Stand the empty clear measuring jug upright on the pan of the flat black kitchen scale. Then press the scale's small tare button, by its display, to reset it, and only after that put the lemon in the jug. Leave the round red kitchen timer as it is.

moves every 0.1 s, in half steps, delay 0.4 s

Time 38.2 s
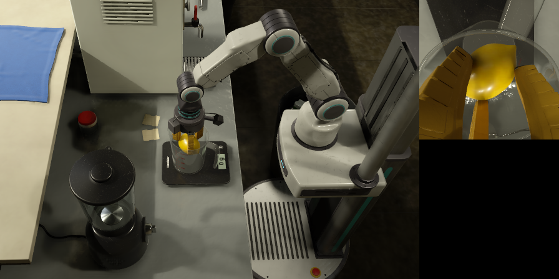C553 R497775455500600500516500401054e550674466

R501510501
R500510503
R500508503
R500508503
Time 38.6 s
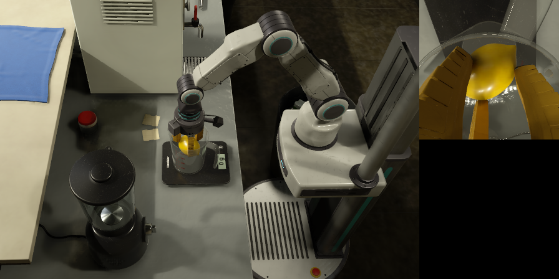C553 R498778455500600500516500401054e549675466

R501510501
R501510501
R501510501
R500510503
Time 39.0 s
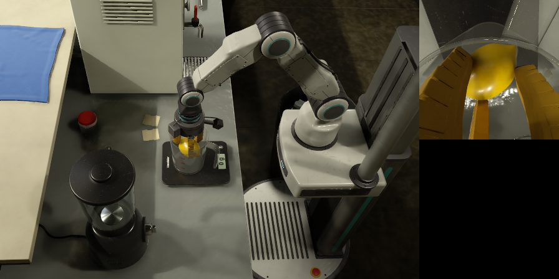C553 R498780455500600500516500401054e548676465

R500510503
R500508503
R500506503
hold
